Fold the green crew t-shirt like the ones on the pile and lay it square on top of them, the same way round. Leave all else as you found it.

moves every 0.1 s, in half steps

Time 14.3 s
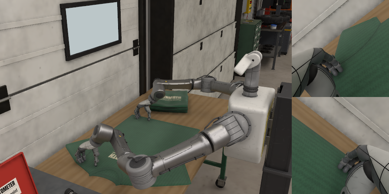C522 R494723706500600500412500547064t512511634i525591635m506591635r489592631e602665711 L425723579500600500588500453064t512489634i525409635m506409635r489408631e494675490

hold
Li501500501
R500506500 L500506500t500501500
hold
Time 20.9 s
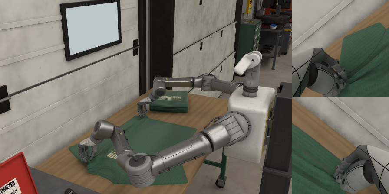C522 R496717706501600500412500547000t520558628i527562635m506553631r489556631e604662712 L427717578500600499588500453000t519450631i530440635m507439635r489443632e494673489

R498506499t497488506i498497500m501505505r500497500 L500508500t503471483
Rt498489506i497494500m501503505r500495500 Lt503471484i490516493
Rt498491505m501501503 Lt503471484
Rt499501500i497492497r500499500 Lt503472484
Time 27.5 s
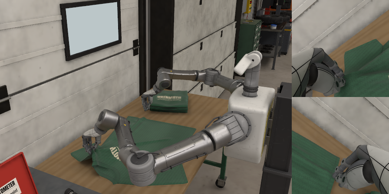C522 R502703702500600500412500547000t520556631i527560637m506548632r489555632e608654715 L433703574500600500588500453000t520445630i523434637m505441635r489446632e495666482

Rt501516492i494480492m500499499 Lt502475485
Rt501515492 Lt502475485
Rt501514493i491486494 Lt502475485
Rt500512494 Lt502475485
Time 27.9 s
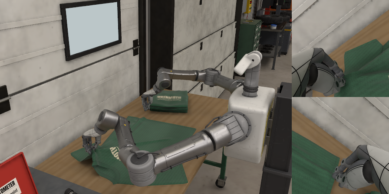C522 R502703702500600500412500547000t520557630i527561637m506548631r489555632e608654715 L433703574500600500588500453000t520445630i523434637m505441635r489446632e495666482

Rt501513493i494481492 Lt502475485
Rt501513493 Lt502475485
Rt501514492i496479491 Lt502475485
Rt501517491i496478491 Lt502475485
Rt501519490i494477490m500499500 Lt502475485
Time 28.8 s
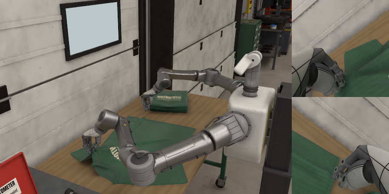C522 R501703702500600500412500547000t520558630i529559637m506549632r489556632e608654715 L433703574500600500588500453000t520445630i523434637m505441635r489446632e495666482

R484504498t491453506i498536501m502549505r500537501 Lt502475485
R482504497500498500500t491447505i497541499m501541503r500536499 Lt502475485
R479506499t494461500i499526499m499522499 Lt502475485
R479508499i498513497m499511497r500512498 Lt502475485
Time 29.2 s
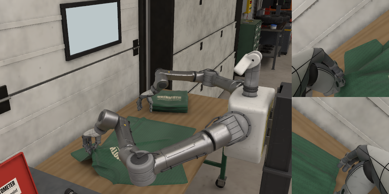C522 R498704702500600500411500547065t512513636i526595637m508594637r488594633e604655713 L433703574500600500588500453000t520444630i523434637m505441635r489446632e495666482

R479510499501498503500t499492498m499507498 Lt502475485
R477512498m500505499 Lt502475485
R479516499500498500500 Lt502475485
R482518497500498500500 Lt502475485
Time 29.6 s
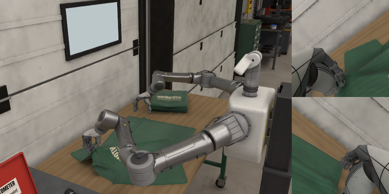C522 R493707702500600500411500546085t510501634i525602635m506602635r488602632e600657711 L433703574500600500588500453000t520444630i523434637m505441635r489446632e495666482

R484520498 Lt502475485
R487520500502498501500 Lt502475485
R489522500 Lt502475485
R492524499499498502500 Lt502475485
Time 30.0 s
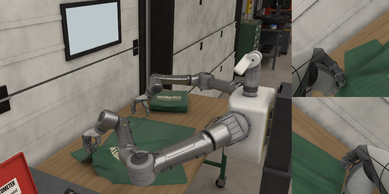C522 R489712701500600501410500544085t510500634i525602635m507602635r488602632e597660710 L433703574500600500588500453000t520444630i523434637m505441635r489446632e495666482

R496524500499498502500 Lt502475485
R498522499 Lt502475485
R498520499 Lt502475485
R498518499 Lt502475485
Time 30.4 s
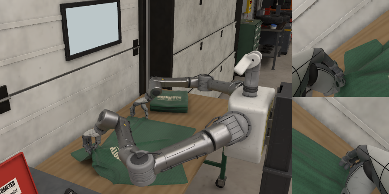C522 R488717702500600500410500543085t510500634i525602635m507602635r488602632e597662709 L433703574500600500588500453000t520444630i523434637m505441635r489446632e495666482

R500512500500498500500 Lt502475485
Lt502475485
R503498499 Lt502475485
Lt502475485
Lt502475485
R503500499 Lt502475485
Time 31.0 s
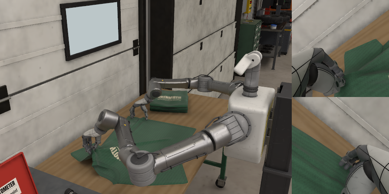C522 R487719701500600500409500542085t510500634i525602635m507602635r488602632e596663709 L433703574500600500588500453000t520444630i523434637m505441635r489446632e495666482

R503506499 Lt502475485
R502508501 Lt502475485
R502508501 Lt502475485
R502506501 Lt502475485
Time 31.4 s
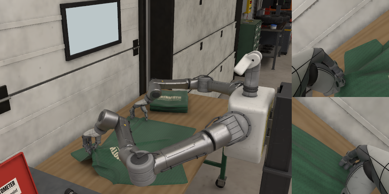C522 R487721702500600500409500542085t510500634i525602635m507602635r488602632e596664709 L433703574500600500588500453000t520444630i523434637m505441635r489446632e495666482

R501506498 Lt502475485
R501506498 Lt502475485
R503506499 Lt502475485
R502506501 Lt502475485
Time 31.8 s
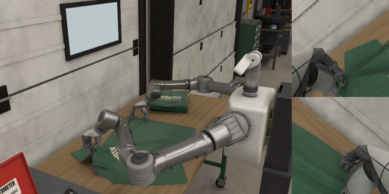C522 R487722701500600500409500542085t510500634i525602635m507602635r488602632e596665708 L433703574500600500588500453000t520444630i523434637m505441635r489446632e495666482

R503506499 Lt502475485
R503506499 Lt502475485
R502498501 Lt502475485
Lt502475485
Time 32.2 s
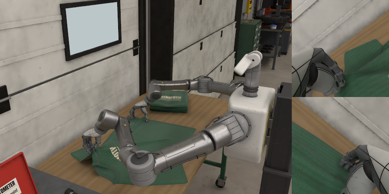C522 R487723701499600500409499542085t510500634i525602635m506602635r488602632e596665708 L433703574500600500588500453000t520444630i523434637m505441635r489446632e495666482

R502498501 Lt502475485
Lt502475485
Lt502475485
Lt502475485
Lt502475485
R503502499 Lt502475485
Lt502475485
Lt502475485
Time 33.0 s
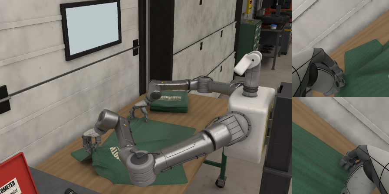C522 R487723702500600500409499542086t510500634i525602635m507602635r488602632e596665708 L433703574500600500588500453000t520444630i523434637m505441635r489446632e495666482

R502504501 Lt502475485
Lt502475485
Rm500501501 Lt502475485
Lt502475485
R504504500t500502500i500498500m500500501r500498500 Lt502475485
Rt500508501i500495501m500498500r500494500 Lt502475485
Rt501513501i500492501m500496500r500493500 Lt502475485
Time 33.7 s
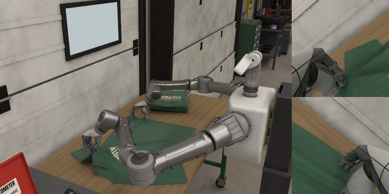C522 R487723702499600501409499542083t511502634i525600635m507602635r488600631e596665708 L433703574500600500588500453000t520444630i523434637m505441635r489446632e495666482

R502506501t501516501i500491501m500494500 Lt502475485
Rt500514500i500493500r500497500 Lt502475485
R502504501t500513499i500493500m500495500r500497500 Lt502475485
Rt500512499i500493500m500494500r500495500 Lt502475485
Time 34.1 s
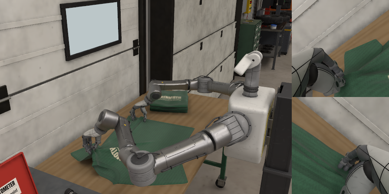C522 R487723702500600500409500542064t513514634i525592636m507596635r489594631e596665708 L433703574500600500588500453000t520444630i523434637m505441635r489446632e495666482

Rt500509499i500493500m500493500r500493500 Lt502475485
Rt500508499i500492499m500492500r500492500 Lt502475485
Rt500504499m500493500r500492500 Lt502475485
Rt500503500i500495500m500495500r500493500 Lt502475485
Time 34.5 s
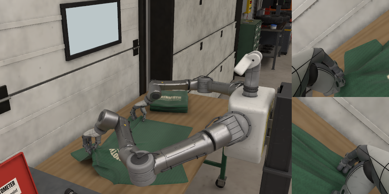C522 R487723702500600500409500542048t514522633i525584635m507588635r489585631e596665708 L433703574500600500588500453000t520444630i523434637m505441635r489446632e495666482

Rt499501500i500496500m500496500r500494500 Lt502475485
Rt500504500i500496500m500496500 Lt502475485
Rt500503500r500497500 Lt502475485
Rt500507499i499495499m500496500r500497500 Lt502475485
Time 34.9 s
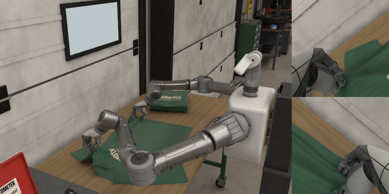C522 R487723702500600500409500542043t514523634i525581635m507584635r489580632e596665708 L433703574500600500588500453000t520444630i523434637m505441635r489446632e495666482

Rt500511498i499492499m500495500 Lt502475485
Rt500512498m500495500r500498500 Lt502475485
Rt500510498i500493499m500495499r500497500 Lt502475485
R504504500t500507499i500494500m500496500r500496500 Lt502475485
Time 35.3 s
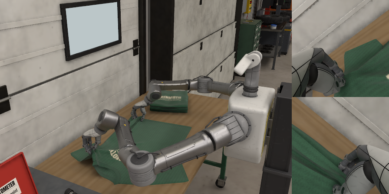C522 R487723702500600500409500542026t516534632i524574634m507578634r489576631e596665708 L433703574500600500588500453000t520444630i523434637m505441635r489446632e495666482

Rt499505499m500496500r500496500 Lt502475485
Rt499504499i500495499m500496500r500496500 Lt502475485
R503504499t499503499i500496499r500496500 Lt502475485
Rt499504500i500496500m500497500 Lt502475485
